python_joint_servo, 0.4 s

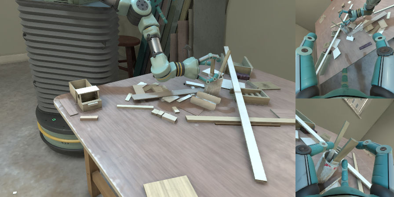R joints 73 -11 129 63 43 -100 -20, 740 -255 153, 95 29 9, 28 -96 6, 59, tips 0 -38 139, 32 19 139, -33 19 140. L joints 54 49 -49 136 -144 69 -89, 480 74 315, 55 -68 -48, -81 -57 -12, 142, tips 0 82 147, 71 -41 147, -71 -41 147. Torso joints 180. Camera 516 -1102 437, -6 87 -49, 99 11 8
right.servo_j([1.272, -0.184, 2.255, 1.105, 0.748, -1.743, -0.342])
right.gripper.move(0.059)
right.move_thumb(0.000, -0.038, 0.139)
right.move_index(0.032, 0.019, 0.139)
right.move_middle(-0.033, 0.019, 0.140)
left.servo_j([0.938, 0.849, -0.854, 2.378, -2.522, 1.205, -1.546])
left.gripper.move(0.142)
left.move_thumb(0.000, 0.082, 0.147)
left.move_index(0.071, -0.041, 0.147)
left.move_middle(-0.071, -0.041, 0.147)
torso.move(0.180)

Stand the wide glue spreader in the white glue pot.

right.servo_j([1.348, -0.223, 2.281, 1.357, 0.777, -1.938, -0.218])
right.gripper.move(0.060)
right.move_thumb(0.000, -0.038, 0.140)
right.move_index(0.033, 0.019, 0.140)
right.move_middle(-0.033, 0.020, 0.140)
